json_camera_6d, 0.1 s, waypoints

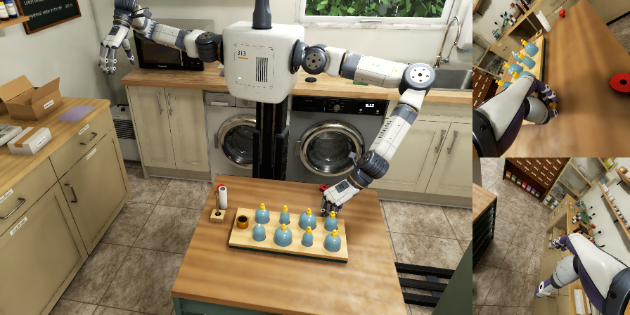R -419 -335 1214, 2 83 55, -42 51 -75, 96, tips 15 -12 123, 21 106 124, 4 106 125, -13 107 122, -28 104 102. L 332 189 1153, 2 83 56, 99 -11 13, 11, tips 15 -34 125, 24 -59 126, 6 -60 125, -10 -40 66, -22 -39 59. Base. Camera 818, -2 -83 -55
{"right": {"position": [-0.419, -0.335, 1.214], "rotation": [0.908, 0.216, -0.359, -0.418, 0.510, -0.752], "gripper": 0.096, "thumb": [0.015, -0.012, 0.123], "index": [0.021, 0.106, 0.124], "middle": [0.004, 0.106, 0.125], "ring": [-0.013, 0.107, 0.122], "little": [-0.028, 0.104, 0.102]}, "left": {"position": [0.332, 0.189, 1.153], "rotation": [-0.170, -0.545, 0.821, 0.985, -0.115, 0.127], "gripper": 0.011, "thumb": [0.015, -0.034, 0.125], "index": [0.024, -0.059, 0.126], "middle": [0.006, -0.060, 0.125], "ring": [-0.010, -0.040, 0.066], "little": [-0.022, -0.039, 0.059]}, "base": [0.000, 0.000, 0.000]}

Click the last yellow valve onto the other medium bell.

{"right": {"position": [-0.420, -0.334, 1.214], "rotation": [0.908, 0.216, -0.359, -0.418, 0.510, -0.752], "gripper": 0.096, "thumb": [0.015, -0.012, 0.123], "index": [0.021, 0.106, 0.124], "middle": [0.004, 0.106, 0.125], "ring": [-0.013, 0.107, 0.122], "little": [-0.028, 0.104, 0.102]}, "left": {"position": [0.331, 0.181, 1.148], "rotation": [-0.180, -0.539, 0.823, 0.984, -0.115, 0.140], "gripper": 0.000, "thumb": [0.016, -0.044, 0.121], "index": [0.023, -0.053, 0.124], "middle": [0.006, -0.056, 0.123], "ring": [-0.010, -0.040, 0.064], "little": [-0.021, -0.039, 0.059]}, "base": [0.000, 0.000, 0.000]}
